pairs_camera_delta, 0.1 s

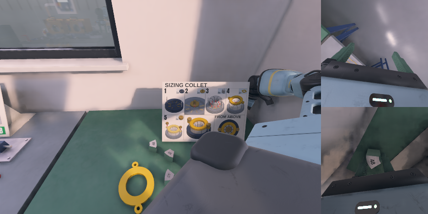R 493 40 758, 0 79 62, -64 47 -60, 38. L -630 355 -75, 0 79 62, -71 44 -56, 110. Base. Head -45 38. Camera 541, 0 -79 -62

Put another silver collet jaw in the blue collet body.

R: position x=+0 y=-18 z=-14 rotation rx=+0.0 ry=+1.6 rz=+1.2 grip=-10 | L: position x=+0 y=+0 z=+0 | base forward=+0 left=+0 turn_left=+0.0
